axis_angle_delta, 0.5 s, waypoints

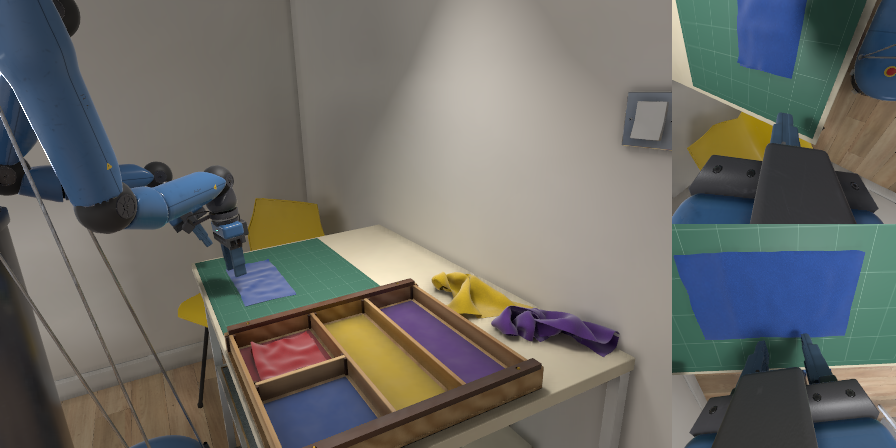R 370 55 850, 6 -2 -100, 15 -99 3, 48. L 331 239 873, 44 0 -90, -90 1 -44, 0. Base. Camera 195 -1021 1286, 37 88 -31, 91 -41 -7

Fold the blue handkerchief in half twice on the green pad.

right position: 0.4 1.2 -0.4; rotation: 0.14 0.33 -0.93 9.7
left position: -0.1 1.4 0.5; rotation: 0.04 1.00 0.01 3.5
base: 0.0 0.0 0.0
